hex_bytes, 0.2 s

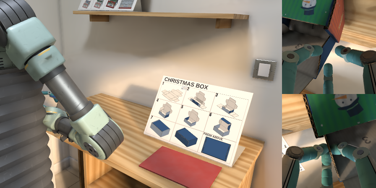R -219 434 976, 35 35 87, -53 -69 49, 0, tips 0 -9 143, 7 5 143, -7 -1 141. L -409 423 1081, 73 48 49, -67 66 35, 31, tips 0 21 146, 18 -11 146, -23 -16 147. Base. Camera 540, 1 31 95, 100 -3 0

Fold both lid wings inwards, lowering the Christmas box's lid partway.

7FF7FF805800800800F8080080080080080080080080080072A8607B066D9BF7F8CD780081180180E7FC80182C83D7F8800800800
